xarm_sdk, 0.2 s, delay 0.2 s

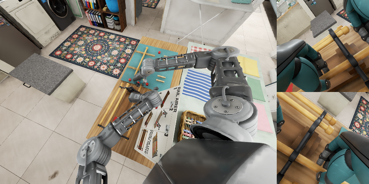R 424 -322 943, -31 -10 -95, 88 34 -33, 11, tips 14 34 124, 24 60 125, 6 60 125, -10 43 55. L 375 -201 942, 8 3 -100, -93 -34 -9, 9, tips 15 -34 124, 24 -58 125, 6 -58 125, -10 -41 61. Base. Camera 201 -45 1587, 28 -31 -91, -74 -67 0
right.set_servo_cartesian([424.3, -322.0, 943.2, -161.0, -1.1, 110.4])
right.set_gripper_position(98)
right.move_thumb(14.0, 34.2, 123.7)
right.move_index(23.5, 60.1, 124.9)
right.move_middle(5.9, 60.4, 125.3)
right.move_ring(-10.1, 42.8, 55.4)
left.set_servo_cartesian([374.9, -201.1, 942.3, -175.0, 0.2, -69.8])
left.set_gripper_position(81)
left.move_thumb(15.3, -33.7, 123.7)
left.move_index(24.3, -57.9, 124.9)
left.move_middle(6.1, -57.7, 124.8)
left.move_ring(-9.9, -40.6, 60.6)
base.move(0.0, 0.0, 0.0)

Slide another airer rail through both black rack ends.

right.set_servo_cartesian([424.0, -322.1, 943.4, -161.0, -1.1, 110.4])
right.set_gripper_position(253)
right.move_thumb(14.9, 25.2, 124.6)
right.move_index(23.4, 68.0, 125.7)
right.move_middle(5.9, 69.6, 124.3)
right.move_ring(-10.1, 41.9, 60.4)
left.set_servo_cartesian([374.5, -201.5, 942.7, -175.0, 0.1, -69.8])
left.set_gripper_position(0)
left.move_thumb(17.3, -55.6, 115.2)
left.move_index(21.9, -46.7, 120.4)
left.move_middle(5.4, -46.4, 119.3)
left.move_ring(-9.9, -41.6, 56.7)
base.move(0.2, 0.1, 0.0)
